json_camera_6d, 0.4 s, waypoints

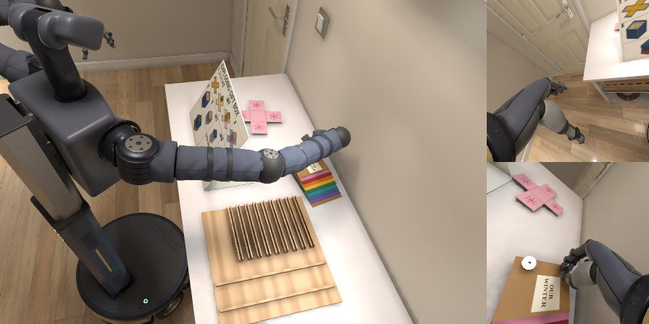R 277 -41 1258, -6 62 79, -5 -79 61, 6, tips 15 36 124, 23 56 125, 6 57 125, -10 41 66, -22 40 60. L -546 -423 1222, -6 63 78, -66 56 -50, 96, tips 15 12 123, 21 -106 124, 4 -106 125, -13 -107 122, -28 -104 102. Base. Camera 1002, 6 -63 -78
{"right": {"position": [0.277, -0.041, 1.258], "rotation": [-0.997, 0.003, -0.079, -0.051, -0.788, 0.614], "gripper": 0.006, "thumb": [0.015, 0.036, 0.124], "index": [0.023, 0.056, 0.125], "middle": [0.006, 0.057, 0.125], "ring": [-0.010, 0.041, 0.066], "little": [-0.022, 0.040, 0.060]}, "left": {"position": [-0.546, -0.423, 1.222], "rotation": [0.746, 0.546, -0.381, -0.664, 0.557, -0.500], "gripper": 0.096, "thumb": [0.015, 0.012, 0.123], "index": [0.021, -0.106, 0.124], "middle": [0.004, -0.106, 0.125], "ring": [-0.013, -0.107, 0.122], "little": [-0.028, -0.104, 0.102]}, "base": [0.000, 0.000, 0.000]}

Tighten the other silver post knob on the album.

{"right": {"position": [0.274, -0.025, 1.274], "rotation": [-0.996, 0.003, -0.085, -0.055, -0.781, 0.622], "gripper": 0.008, "thumb": [0.015, 0.036, 0.125], "index": [0.024, 0.059, 0.126], "middle": [0.006, 0.058, 0.125], "ring": [-0.010, 0.041, 0.066], "little": [-0.021, 0.040, 0.060]}, "left": {"position": [-0.550, -0.421, 1.223], "rotation": [0.746, 0.545, -0.382, -0.664, 0.558, -0.498], "gripper": 0.096, "thumb": [0.015, 0.012, 0.123], "index": [0.021, -0.106, 0.124], "middle": [0.004, -0.106, 0.125], "ring": [-0.013, -0.107, 0.122], "little": [-0.028, -0.104, 0.102]}, "base": [0.000, 0.000, 0.000]}
